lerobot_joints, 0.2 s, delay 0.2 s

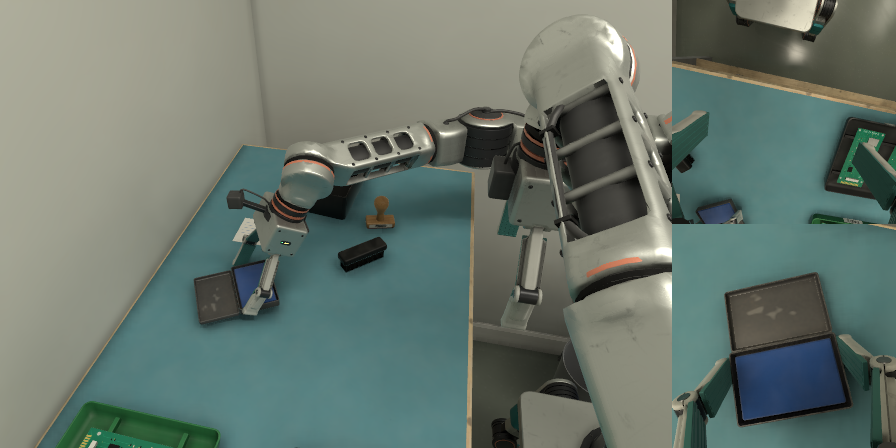R joints 94 4 -82 45 -125 76 -9, 826 -19 27, 43 25 -87, 50 -87 0, 109. L joints 130 24 -83 104 -99 126 -139, 411 83 258, 0 0 -100, 0 100 0, 144. Torso joints 231. Camera 531 525 702, 17 -73 -66, -98 -22 0
{"right_j1.pos": 94.1, "right_j2.pos": 3.6, "right_j3.pos": -81.8, "right_j4.pos": 44.8, "right_j5.pos": -124.7, "right_j6.pos": 76.3, "right_j7.pos": -9.5, "right_grip.pos": 76, "left_j1.pos": 129.6, "left_j2.pos": 23.7, "left_j3.pos": -82.8, "left_j4.pos": 103.6, "left_j5.pos": -99.5, "left_j6.pos": 126.4, "left_j7.pos": -139.1, "left_grip.pos": 100, "t1.pos": 230.9}

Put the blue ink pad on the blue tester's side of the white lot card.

{"right_j1.pos": 93.2, "right_j2.pos": 3.6, "right_j3.pos": -82.0, "right_j4.pos": 44.8, "right_j5.pos": -125.1, "right_j6.pos": 75.3, "right_j7.pos": -9.0, "right_grip.pos": 68, "left_j1.pos": 129.6, "left_j2.pos": 23.7, "left_j3.pos": -82.8, "left_j4.pos": 103.6, "left_j5.pos": -99.5, "left_j6.pos": 126.4, "left_j7.pos": -139.1, "left_grip.pos": 100, "t1.pos": 231.0}
